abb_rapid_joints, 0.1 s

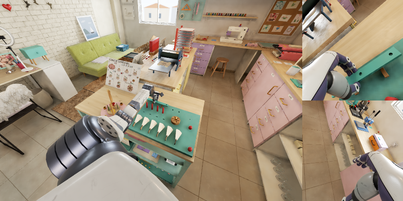R joints 102 40 -82 118 -112 102 -90, 515 -137 422, 0 0 -100, 96 -29 0, 96, tips 15 -12 123, 21 106 124, 4 106 125, -13 107 122, -28 104 102. L joints 25 36 9 57 28 -54 -1, 591 604 58, 0 1 -100, -91 -42 -1, 19, tips 15 -31 124, 23 -65 125, 6 -65 125, -10 -40 58, -21 -40 53. Torso joints 821. Head 51 42. Camera 103 65 719, 47 58 -67, 77 -63 0
T_ROB_R: MoveAbsJ [101.9,39.8,-81.9,118.2,-112.1,101.8,-89.7], vmax, fine, tool0;
T_ROB_R: g_MoveTo 96.0;
T_ROB_R: Set_thumb [15.0,-11.9,123.1];
T_ROB_R: Set_index [21.1,105.6,124.2];
T_ROB_R: Set_middle [4.0,106.2,125.3];
T_ROB_R: Set_ring [-12.5,106.7,121.6];
T_ROB_R: Set_little [-28.1,104.4,102.2];
T_ROB_L: MoveAbsJ [24.9,36.0,9.2,57.4,27.5,-54.2,-0.8], vmax, fine, tool0;
T_ROB_L: g_MoveTo 19.4;
T_ROB_L: Set_thumb [15.1,-30.9,123.6];
T_ROB_L: Set_index [23.1,-65.4,124.8];
T_ROB_L: Set_middle [5.9,-65.2,124.6];
T_ROB_L: Set_ring [-9.8,-40.3,57.7];
T_ROB_L: Set_little [-21.3,-40.0,52.6];
Set_torso [821.1];
Set_head [50.8,42.0];

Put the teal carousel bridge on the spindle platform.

T_ROB_R: MoveAbsJ [101.9,39.8,-81.9,118.3,-112.1,101.9,-89.6], vmax, fine, tool0;
T_ROB_L: MoveAbsJ [21.9,39.2,11.6,62.7,32.2,-58.3,-3.4], vmax, fine, tool0;
T_ROB_L: g_MoveTo 4.5;
T_ROB_L: Set_thumb [16.4,-43.8,119.7];
T_ROB_L: Set_index [22.4,-58.7,123.0];
T_ROB_L: Set_middle [6.0,-58.7,122.1];
T_ROB_L: Set_ring [-10.2,-41.1,56.6];
T_ROB_L: Set_little [-21.0,-40.3,52.1];
